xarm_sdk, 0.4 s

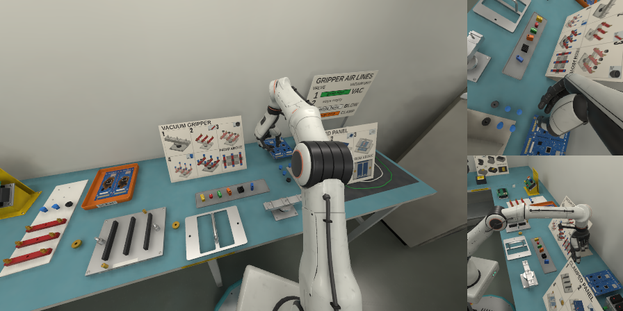R 705 180 147, 22 -49 -85, -25 81 -53, 16, tips 22 48 177, 34 85 178, 9 85 178, -14 57 94, -30 55 84. Base. Head 18 42. Camera 22 183 667, 70 23 -67, 31 -95 0
arm.set_servo_cartesian([705.4, 179.8, 146.9, -147.9, 3.3, -160.7])
arm.set_gripper_position(98)
arm.move_thumb(21.6, 47.9, 176.5)
arm.move_index(33.5, 85.1, 177.9)
arm.move_middle(9.0, 84.6, 178.2)
arm.move_ring(-14.1, 57.0, 93.7)
arm.move_little(-30.4, 55.2, 84.4)
base.move(0.0, 0.0, 0.0)
head.move(18.1, 42.1)

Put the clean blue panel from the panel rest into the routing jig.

arm.set_servo_cartesian([752.4, 192.3, 105.5, -135.7, 0.9, -150.6])
arm.move_thumb(21.6, 47.8, 176.5)
arm.move_index(33.5, 84.5, 178.0)
arm.move_middle(9.0, 84.8, 178.2)
arm.move_ring(-14.2, 56.8, 94.0)
arm.move_little(-30.0, 55.2, 84.2)
base.move(0.2, -0.2, 0.0)
